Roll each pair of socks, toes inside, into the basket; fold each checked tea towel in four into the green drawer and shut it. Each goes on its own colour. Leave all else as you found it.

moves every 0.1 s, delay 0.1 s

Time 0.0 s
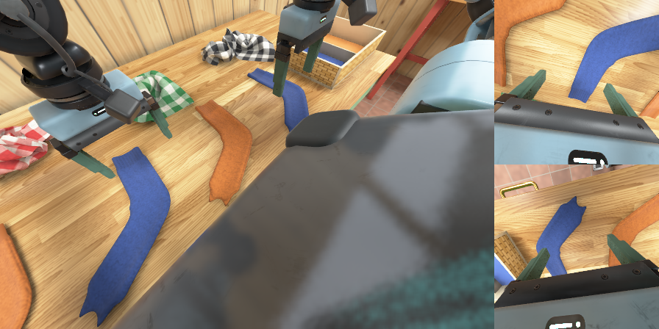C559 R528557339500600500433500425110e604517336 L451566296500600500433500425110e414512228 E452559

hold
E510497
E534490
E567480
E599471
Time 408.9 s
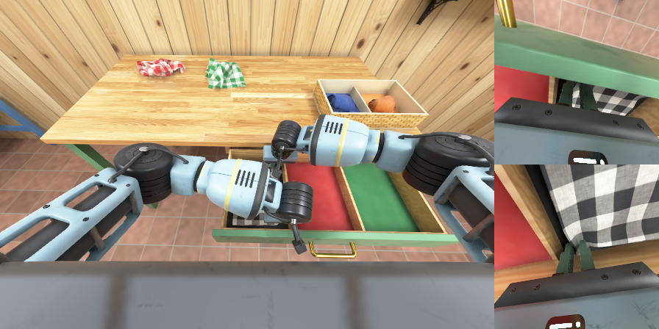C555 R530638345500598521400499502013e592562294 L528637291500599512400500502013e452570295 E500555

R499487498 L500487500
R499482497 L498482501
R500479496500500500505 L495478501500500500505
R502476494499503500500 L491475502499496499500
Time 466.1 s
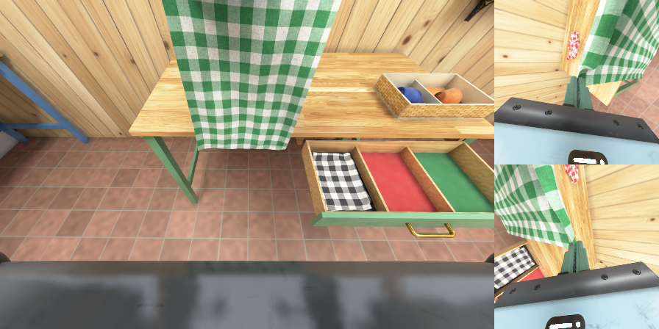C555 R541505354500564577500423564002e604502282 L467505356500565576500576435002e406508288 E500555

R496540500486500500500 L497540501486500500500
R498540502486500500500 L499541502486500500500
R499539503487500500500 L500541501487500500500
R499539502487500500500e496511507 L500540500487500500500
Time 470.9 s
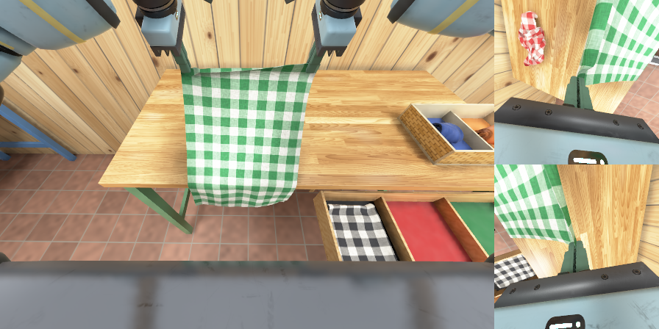C555 R541550357500594534500466594002e599519288 L465550357500594534500534406002e408526291 E500555

B547500500
B539500500
B529500500
L500498497 B518500500
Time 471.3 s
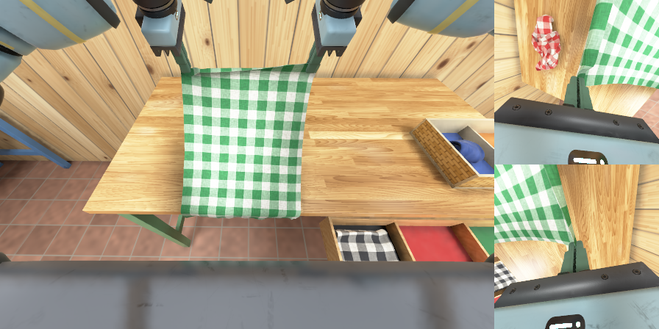C555 R541550357500594534500466594002e598518289 L465550357500594534500534406002e407526292 E500555

hold
hold
hold
hold
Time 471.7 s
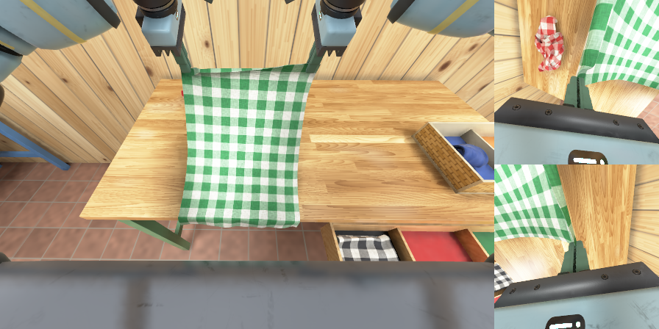C555 R541550357500594535500465594002e599519292 L465549357500594535500535406002e408526295 E500555

hold
hold
hold
hold
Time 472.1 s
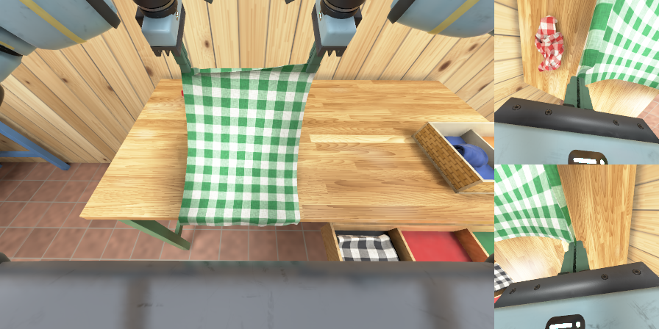C555 R541550357500594535500465594002e599519291 L465549357500594535500535406002e408526294 E500555

L500500500
hold
R500500503 L500500503
R499501509501500500500 L500500509501500500500
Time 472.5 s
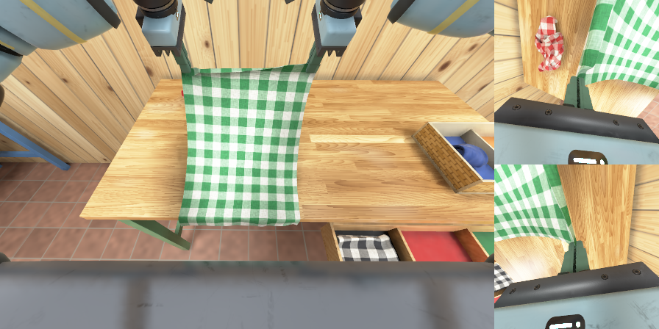C555 R541550357500594535500465594002e599519292 L465549357500594535500535406002e408526294 E500555

R499502514 L500501514
R500502516501500500500 L500503517501500500500
R501501515502500500500 L500503518
R500501515 L500501517502500500500
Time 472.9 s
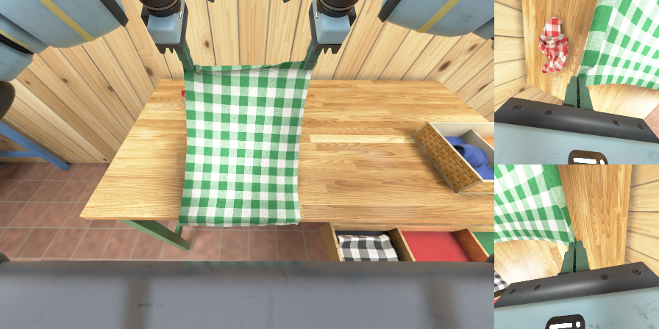C555 R540550363499593536500464593002e596519293 L465550364500593536500536407002e410526295 E500555

R500500513501500499500 L499500514
R500500507501500499500
hold
hold
